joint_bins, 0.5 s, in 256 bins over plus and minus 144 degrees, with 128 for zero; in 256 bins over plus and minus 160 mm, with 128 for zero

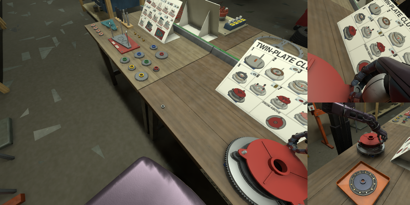R joints 100 49 -120 94 88 -31 13, 559 -171 978, -1 0 -100, 82 58 -1, 9, tips 13 29 104, 20 49 105, 5 53 105, -9 36 47, -18 35 43. Torso joints 719. Base. Head 50 55. Camera 97 53 1430, 37 44 -82, 77 -64 0

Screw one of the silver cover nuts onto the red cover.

125 123 135 135 102 100 185 0 128 128 128 128 128 128 128 128 128 128 128 128 128 128 128 120 128 128 128 128 128
